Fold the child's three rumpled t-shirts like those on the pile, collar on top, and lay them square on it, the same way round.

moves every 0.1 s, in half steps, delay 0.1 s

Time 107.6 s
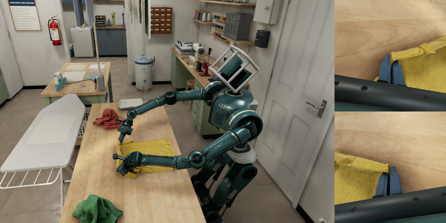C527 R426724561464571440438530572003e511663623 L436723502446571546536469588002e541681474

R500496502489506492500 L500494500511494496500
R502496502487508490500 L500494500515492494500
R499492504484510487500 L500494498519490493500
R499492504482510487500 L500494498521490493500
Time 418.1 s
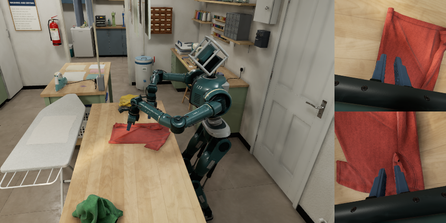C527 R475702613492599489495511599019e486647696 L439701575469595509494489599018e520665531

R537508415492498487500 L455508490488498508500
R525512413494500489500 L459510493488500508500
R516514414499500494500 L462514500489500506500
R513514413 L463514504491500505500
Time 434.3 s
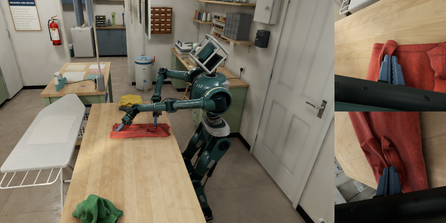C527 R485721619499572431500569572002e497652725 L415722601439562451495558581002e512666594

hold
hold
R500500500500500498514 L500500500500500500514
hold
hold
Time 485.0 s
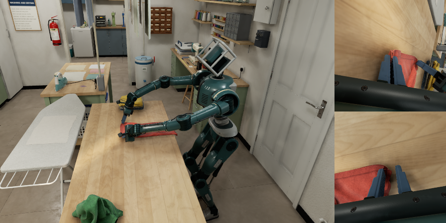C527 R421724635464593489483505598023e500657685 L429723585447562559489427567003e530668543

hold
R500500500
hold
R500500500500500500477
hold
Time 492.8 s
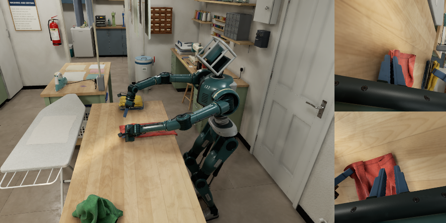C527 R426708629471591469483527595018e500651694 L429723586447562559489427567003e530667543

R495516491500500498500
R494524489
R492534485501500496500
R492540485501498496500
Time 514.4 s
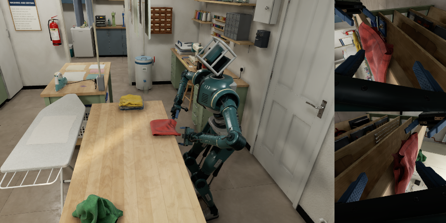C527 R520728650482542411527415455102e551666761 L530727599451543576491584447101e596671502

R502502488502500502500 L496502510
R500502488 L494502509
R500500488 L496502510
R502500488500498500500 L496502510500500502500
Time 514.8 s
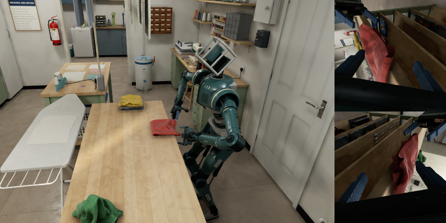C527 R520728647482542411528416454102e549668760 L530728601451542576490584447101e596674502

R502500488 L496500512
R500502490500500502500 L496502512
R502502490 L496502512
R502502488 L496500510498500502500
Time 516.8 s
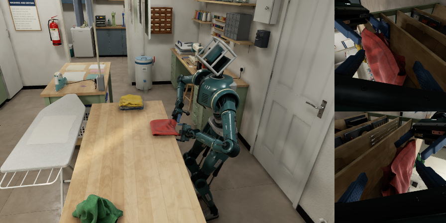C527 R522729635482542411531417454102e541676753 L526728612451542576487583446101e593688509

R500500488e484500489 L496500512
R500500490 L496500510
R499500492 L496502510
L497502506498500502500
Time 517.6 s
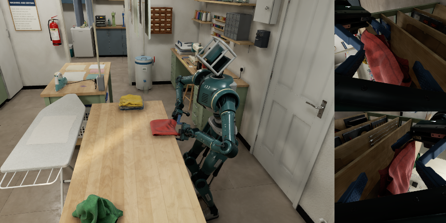C527 R522729632482542411531417454102e538677751 L525728615451543576487583445101e591692511

R500500502500500500460 L500500498500498500460
R498498502500500498460 L498498498500498498460
R496496501501502496460 L498498498503498496460
R494494501499502496464 L499498496503498494465
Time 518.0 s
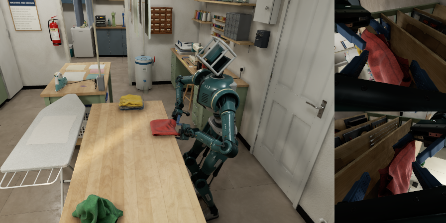C527 R521729633482542411530416454084e538676751 L525728615451543576488583445083e592691511

R495494503499502494500 L501498494501496494500
R495494505501504494500 L501496496501496494500
R497494504501502496500 L500496498
R497498504 L498498498501500496500
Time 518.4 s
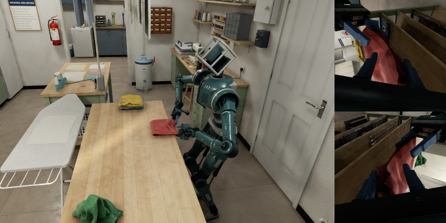C527 R520727633482543412526415453053e537675751 L525727614451544575493584447052e592691510

R498498502500500498500 L498498498500500498500
hold
L500500500
hold
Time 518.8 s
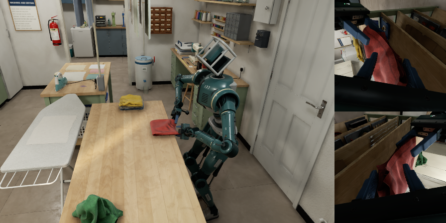C527 R520727634482543412525415453053e536674751 L525727614451544575494584447052e592690510

hold
R500500500500502500460 L500502500500500498460
R500502502498502498460 L502502500501498496460
R497502504499504494460 L500502498503496494460
R495502505500506490462 L499502496505496493461
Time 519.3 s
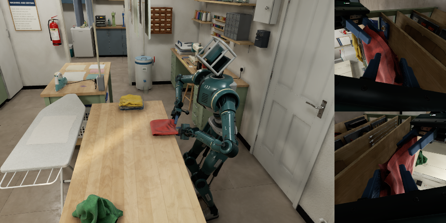C527 R520727634482543412523415454034e537674752 L525727614451545575496585447034e592690510

R495502505500506488500 L497504493504496490500
R497502504498506489500 L499504496504496488500
R497502504499504492500 L499502496503496492500
R497502504499502494500 L498502498503496496500
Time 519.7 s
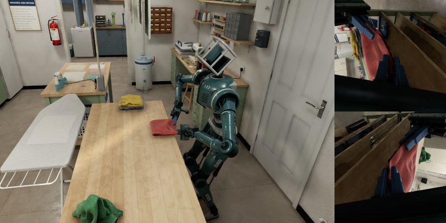C527 R519728635481544412515413453006e537673752 L525728613452545575503587450007e592689510

R498502502 L500502498500498498500
hold
hold
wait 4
R500498502500502498500 L498496500500498498500
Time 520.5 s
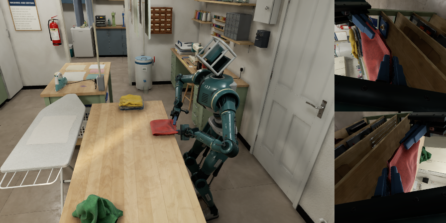C527 R519728635482544412513412454006e537673752 L525728612452545575505587451006e592690510

R500492500501504494500 L498492500503498494500
R500484500502506490500 L498482500504494490500
R498474498500508486500 L498474500506492487500
R498466498498512477500 L496464501509488481500
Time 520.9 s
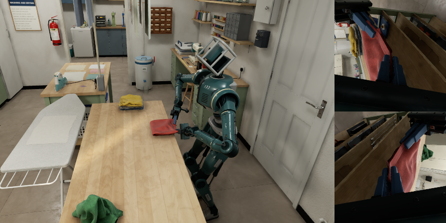C527 R519726635481546413507412453006e536672752 L524725612452546574511587453006e592689510

R496460499496514473500 L492458501512486476500
R492458499497514471500 L492458501514486474500
R490460498495514471500 L490460498514486474500
R486460498493516470500 L488460498514484474500
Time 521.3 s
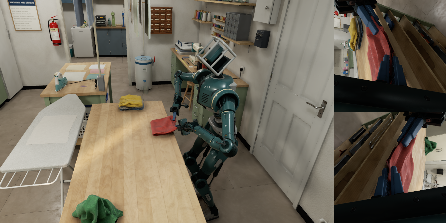C527 R518717635482547414485412455006e534666752 L523717613453547574530588463006e590689509

R484462497492516472500 L484462497516484476500
R480464499494516473500 L482462497516486476500
R478464496494514473500 L481462495514486474500
R478462496495514471500 L481462495514484474500
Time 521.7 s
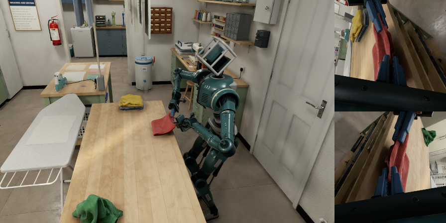C527 R514710634482547414462416462006e533660752 L519709612454547575549584477006e588688509

R480460497495516471500 L481462495516484474500
R480458497493516470500 L477462494516484474500
R480458497492516472500 L473460493514486476500
R474458498494516473500 L472458495514486476500
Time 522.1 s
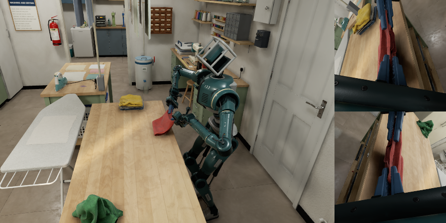C527 R510701633483547414441425471006e531653752 L515700611454547575566575493006e584687509

R472456497495516471500 L471454493514484474500
R470456497495514471500 L469454493514484474500
R466454494495514471500e495468493 L466454494514484474500
R464454494495516471500 L463454492514484474500
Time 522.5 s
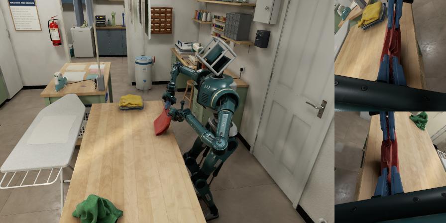C527 R504692632483548414424438481006e529644750 L508691610455547575578562508006e578686511

R464454494495516471500 L463452492514484476500
R464450496492516472500 L463448492514486476500
R464448498493516470500 L464448494514486474500
R466444496495514471500 L466446494514484474500
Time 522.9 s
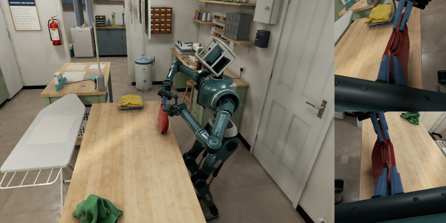C527 R497682631484547414411455492006e528641749 L500680608456547576586545523006e569686513

R468442495495514471500 L471442493514484474500
R473440493495514471500 L473438493514486474500
R472438495495514471500 L471436493514486474500
R470434495495514471500e490472486 L471434493514486474500
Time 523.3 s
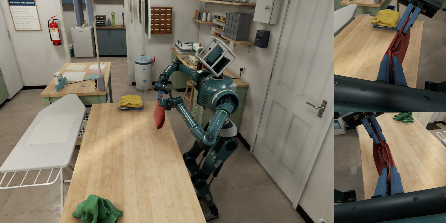C527 R490669629485548413403476503006e527639747 L494668607457547577590524536006e561682515

R470434495495514471500 L472436495513486474500
R472442497496512475500 L476442496512488478500
R478454500497510481500 L482452497509492483500
R484468499498506488500 L486466498506494489500
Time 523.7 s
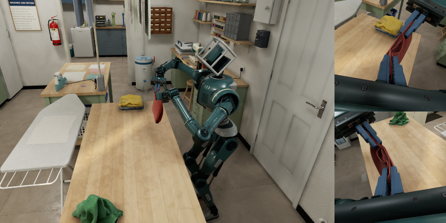C527 R485657628487548413401495512006e524634744 L488655606458547577589505545006e553675518

R490480498497504491500 L490480498503496492500
hold
R500498502 L498498498
hold
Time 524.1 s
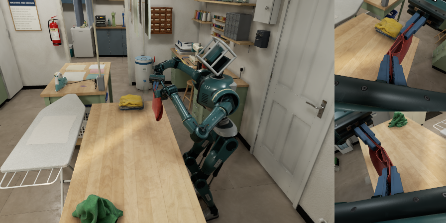C527 R483653628487548413401500514006e524633742 L487651606459548578588500547006e549672520

hold
L500500500
hold
hold
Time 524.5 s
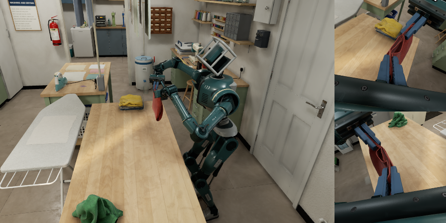C527 R483653628487548413401500514006e524633743 L487651606459548578588500547006e550672520

hold
hold
hold
hold
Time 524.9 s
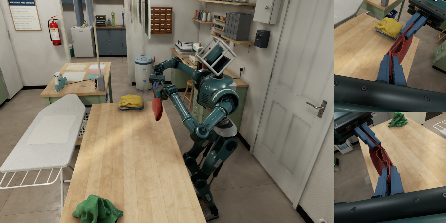C527 R483653628487548413401500514006e524633743 L487651606459548578588500547006e549672520

hold
hold
hold
hold
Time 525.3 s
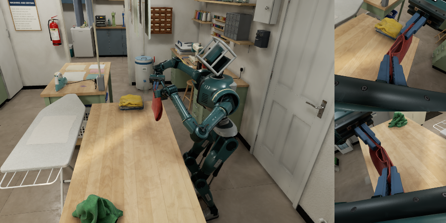C527 R483653628487548413401500514006e524633743 L487651606459548578588500547006e549672520

hold
hold
hold
hold
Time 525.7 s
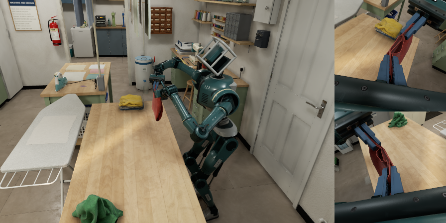C527 R483653628487548413401500514006e524633743 L487651606459548578588500547006e549672520

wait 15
B500497500
B501494500
B501491500
B501488500
B501485500
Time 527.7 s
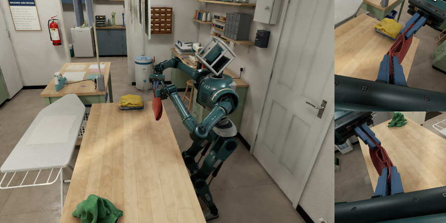C527 R482653630487548413401500515006e523633745 L486651608459548578588500547006e549672522

B501482500
B502480500
B502477500
B502474500
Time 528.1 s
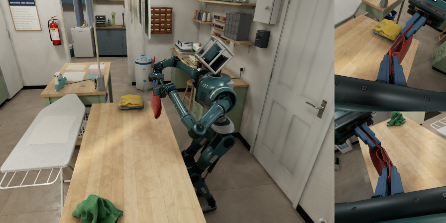C527 R481653637487548413401500514006e521633752 L484651615459548578588500547006e547672529

B502472500
B502470500
B502468501
B503467501
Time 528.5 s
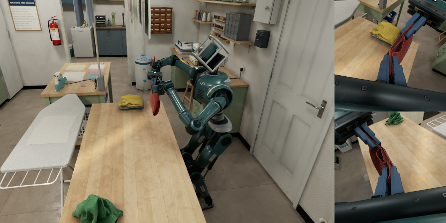C527 R478653649487548413401500514006e518633763 L481651626459548578588500547006e544672540

B503465500
B503463500
B503462500
B503461500
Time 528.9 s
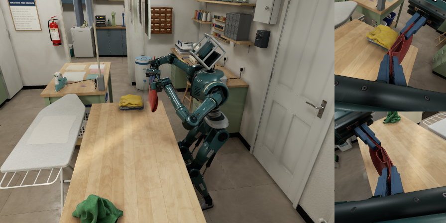C527 R474653663487548413401500514006e514633778 L477651640459548578588500547006e540672555

B503460500
B503460500
B503460500
B503460500
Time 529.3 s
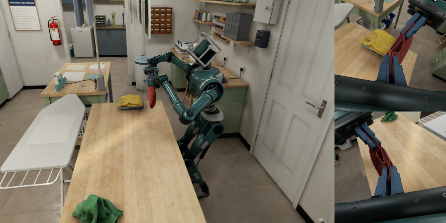C527 R469653679487548413401500514006e510633794 L473651657458548578588500547006e536672571

B503460501
B503460501
B503461500
B502462500
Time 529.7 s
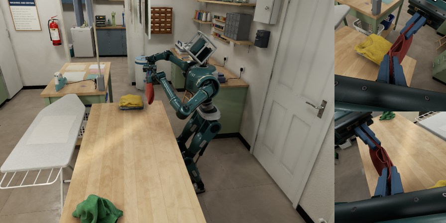C527 R465653696488548413401500514006e505633810 L468651673458548577588500547006e532672588

B502463500
B503465500
B503466500
R498500500 B503468500
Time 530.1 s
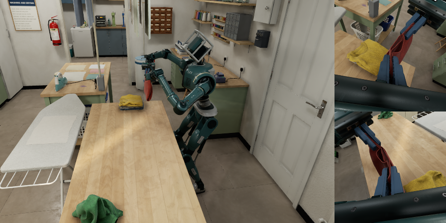C527 R461653711488548413401500514006e501633826 L465651689458548577588500547006e528672603

B502470500
B502472500
B502474501
B502477501
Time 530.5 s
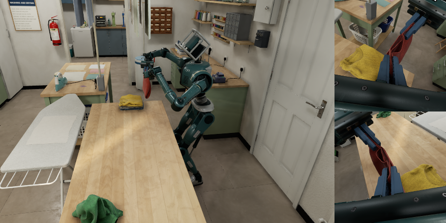C527 R457653724488548413401500514006e498633838 L461651701458548577588500547006e524672616

B501480500
B501482500
B501485500
B501488500
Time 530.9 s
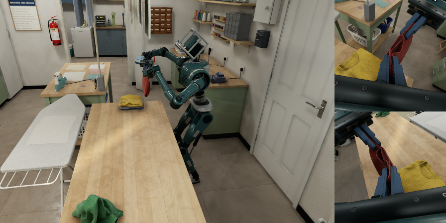C527 R455653732488548413401500514006e495633847 L459651710458548577588500547006e522672624

B501491500
B501494500
hold
hold
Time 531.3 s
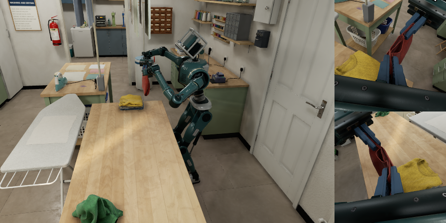C527 R454653736488548413401500514006e494633851 L458651714458548577588500547006e521672628

hold
hold
hold
R500500500 L500500500
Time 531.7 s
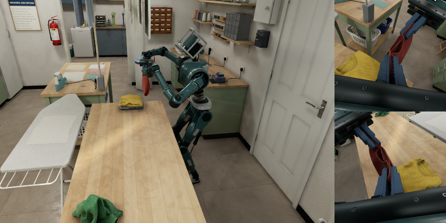C527 R454653736488548413401500514006e494633851 L458651714458548577588500547006e521672628

hold
hold
hold
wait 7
R500504498 L500504498
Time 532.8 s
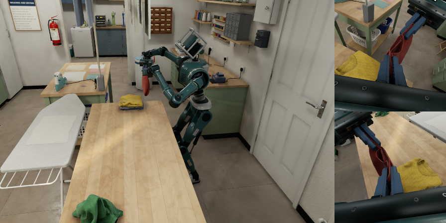C527 R454653736488548413401500514006e494632851 L458651714458548577588500547006e521672628

R501510496 L501510494
R500522490500500498500 L500520486502498498500
R499530484499502496500 L499528482503498496500
R491536480498506489500 L492536478503496492500
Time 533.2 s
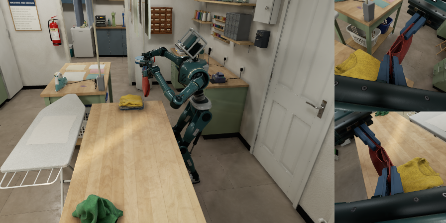C527 R454656735488548413401501514006e493633850 L458654712458547578588499548006e523674628

R483538481498508486500 L483538479506492487500
R466532484497512479500 L469534480509486481500
R454524484498516475500 L454526484510484477500
R445518489498516473500e477498470 L445518489510484475500
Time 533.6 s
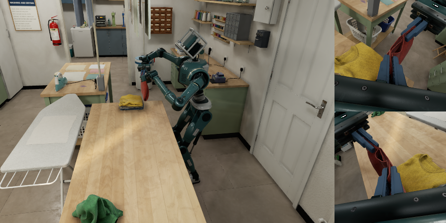C527 R449663730488548413403513521006e489635847 L453662708458547577584487553006e526677627

R441514490498516475500 L441514490510484477500
R443516490496516477500 L443516490510484477500
R445520490496516475500 L446520493510484475500
R445526490497516473500 L448524493512484476500
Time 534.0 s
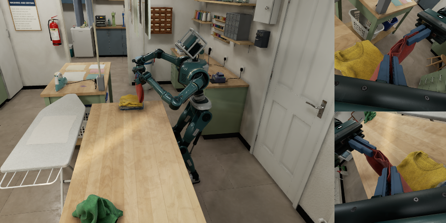C527 R437667728487549414410531531006e484636840 L441665706458548577574469560006e521678631

R444530492497518473500 L449528491512482476500
R448532493497518473500e481510470 L451532490510482475500
R452530494497518473500 L453534490510482477500
R456534494497516473500e482528473 L455536492512482478500
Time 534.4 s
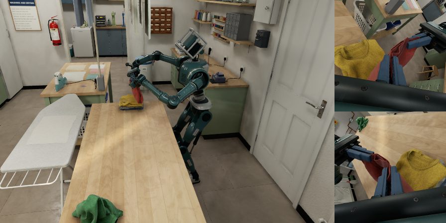C527 R426673726486550414422549540006e479639833 L430672704457549576559452565006e516678635

R459540493496516475500 L456540495512484476500
R459542493496518475500 L456540495512484476500
R459542493497518473500e485534469 L457542493512482476500
R461544493498518473500 L459546489510480475500
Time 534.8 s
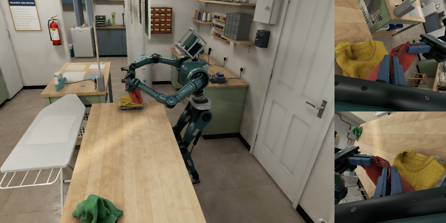C527 R417681724486550415439563547006e476645827 L421680703457550575542437565006e512679640

R460546495498518475500e489542470 L461548489510480477500
R462546496496520477500 L465550492512482478500e490502521
R466552496496518475500e491538470 L466554494512482478500
R468550495496516477500 L470552495512484480500e491498527
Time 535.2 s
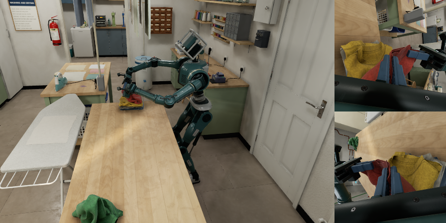C527 R409691722484551416458574553006e473653820 L413690701456550574521426563006e509682645

R473558493494512477500e496554463 L476558498511488482500
R480540497491502484500 L480540497512498488500
R492538501490494490500 L489538496513506494500
R494518501490492496500 L490518496511508498500
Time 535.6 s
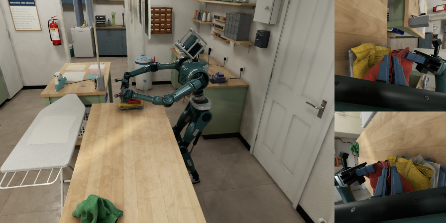C527 R405701721488549414471581551006e472663812 L408701700458548577510418557006e506682651

R498514502494494499500e502526478 L496510497506506499500
L498504498
hold
hold
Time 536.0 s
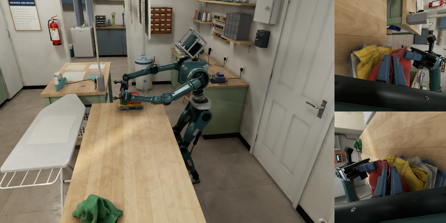C527 R404704721492546412470584546006e473668807 L407703699461545580512416553006e504681655

hold
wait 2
R498500502
R498500502500500498500
hold
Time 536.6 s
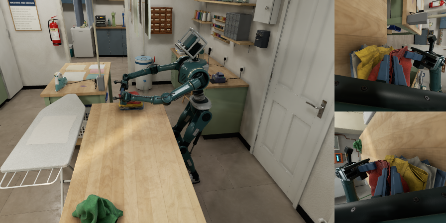C527 R404704721492546412470583547006e473668807 L407704699461545580512416553006e504681655

hold
hold
R496500499 L498500500500500498500
R492502499498500498500 L496500497503500496500
R488502500497500493500 L492500497503500494500
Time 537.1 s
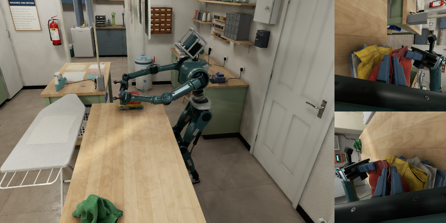C527 R403704721492546412471584547006e472668806 L407704699461545580511416553006e504680656

R484506499497498491500 L489502496505502493500
R480504499497498491500 L487502496506502491500
R484504497497500491500 L487500496506502491500
R492502499499500494500 L490500496
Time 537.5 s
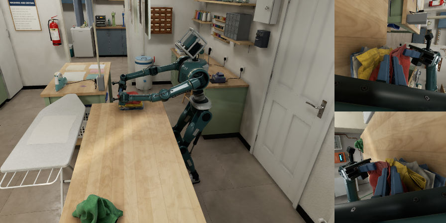C527 R400705721496545411475586544006e472668796 L404704698465544582508413550006e500675661

R498502502499500496500e507486422 L496500499503500496500
hold
hold
hold
